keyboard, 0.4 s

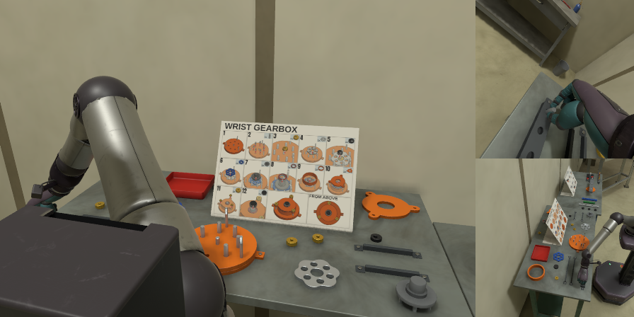R -523 541 866, 0 100 0, -97 0 24, 2, tips 15 34 124, 16 57 125, 6 44 74, -10 41 65, -22 39 59. Base. Camera 586, -1 36 93, 100 1 0

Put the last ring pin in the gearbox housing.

> d3 r21 x2 thumb 0 5 -2 index 0 -3 -1 middle 0 0 -4 ring 0 0 -3 little 1 1 -3
